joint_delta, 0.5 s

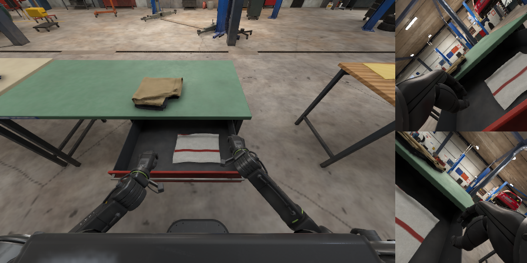R joints -1 30 -30 123 -16 -59 48, 479 -159 832, 40 0 -91, 91 0 40, 30, tips 13 18 104, 18 60 105, 4 61 105, -11 60 102, -23 62 92. L joints -19 41 -27 142 -24 -61 56, 383 183 858, 42 0 -91, -91 -1 -42, 7, tips 13 -29 105, 17 -49 105, 3 -48 105, -10 -51 102, -23 -50 92. Torso joints 720. Base. Head 0 52. Camera 127 0 1384, 62 0 -78, 0 -100 0

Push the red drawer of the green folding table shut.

R501500500500500499500501t500499500i500500500m500500500r500500500l499500500 L320462465477268590598493t501490496i500506498m500503499r500504500l500501500 E499500
